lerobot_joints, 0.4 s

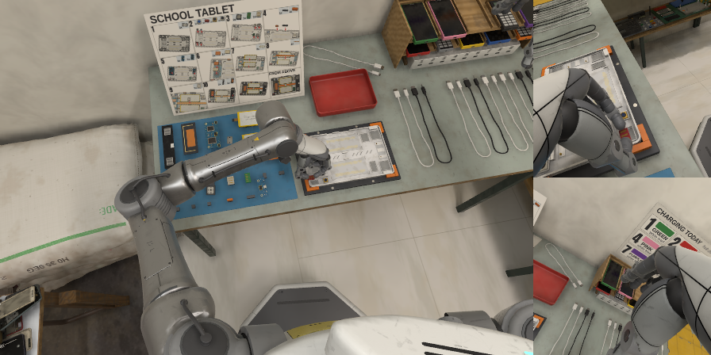R joints 83 81 -42 96 -95 92 -146, 592 -325 465, 0 0 -100, 100 0 0, 104, tips 9 -10 133, 25 112 135, 7 113 135, -11 113 131. L joints 52 36 -57 108 85 -70 -3, 505 0 44, -35 5 -93, -15 98 11, 4, tips 17 -36 123, 18 -66 124, 7 -47 73, -11 -44 65. Torso joints 731. Base. Camera 159 132 956, 36 -1 -93, -6 -100 -1
{"right_j1.pos": 82.5, "right_j2.pos": 81.0, "right_j3.pos": -41.6, "right_j4.pos": 95.9, "right_j5.pos": -95.4, "right_j6.pos": 91.9, "right_j7.pos": -145.6, "right_grip.pos": 100, "right_thumb_x.pos": 8.8, "right_thumb_y.pos": -9.9, "right_thumb_z.pos": 133.1, "right_index_x.pos": 24.9, "right_index_y.pos": 112.2, "right_index_z.pos": 134.9, "right_middle_x.pos": 6.5, "right_middle_y.pos": 112.7, "right_middle_z.pos": 135.3, "right_ring_x.pos": -11.4, "right_ring_y.pos": 113.1, "right_ring_z.pos": 131.3, "left_j1.pos": 51.7, "left_j2.pos": 35.6, "left_j3.pos": -56.9, "left_j4.pos": 108.1, "left_j5.pos": 84.9, "left_j6.pos": -70.3, "left_j7.pos": -2.9, "left_grip.pos": 4, "left_thumb_x.pos": 17.3, "left_thumb_y.pos": -36.2, "left_thumb_z.pos": 122.5, "left_index_x.pos": 18.3, "left_index_y.pos": -65.7, "left_index_z.pos": 124.4, "left_middle_x.pos": 7.0, "left_middle_y.pos": -46.9, "left_middle_z.pos": 73.0, "left_ring_x.pos": -11.1, "left_ring_y.pos": -44.3, "left_ring_z.pos": 64.9, "t1.pos": 731.2, "forward.pos": 0.0, "left.pos": 0.0, "turn_left.pos": 0.0}

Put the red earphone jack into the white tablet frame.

{"right_j1.pos": 82.5, "right_j2.pos": 81.0, "right_j3.pos": -41.5, "right_j4.pos": 96.0, "right_j5.pos": -95.4, "right_j6.pos": 91.9, "right_j7.pos": -145.5, "right_grip.pos": 100, "right_thumb_x.pos": 8.8, "right_thumb_y.pos": -9.9, "right_thumb_z.pos": 133.1, "right_index_x.pos": 24.9, "right_index_y.pos": 112.2, "right_index_z.pos": 134.9, "right_middle_x.pos": 6.5, "right_middle_y.pos": 112.7, "right_middle_z.pos": 135.4, "right_ring_x.pos": -11.4, "right_ring_y.pos": 113.0, "right_ring_z.pos": 131.4, "left_j1.pos": 52.2, "left_j2.pos": 32.9, "left_j3.pos": -58.5, "left_j4.pos": 105.3, "left_j5.pos": 84.9, "left_j6.pos": -70.9, "left_j7.pos": -3.0, "left_grip.pos": 0, "left_thumb_x.pos": 18.2, "left_thumb_y.pos": -41.6, "left_thumb_z.pos": 120.8, "left_index_x.pos": 19.7, "left_index_y.pos": -60.5, "left_index_z.pos": 122.2, "left_middle_x.pos": 7.0, "left_middle_y.pos": -47.0, "left_middle_z.pos": 73.2, "left_ring_x.pos": -11.1, "left_ring_y.pos": -44.4, "left_ring_z.pos": 64.5, "t1.pos": 731.2, "forward.pos": 0.0, "left.pos": -0.1, "turn_left.pos": 0.0}
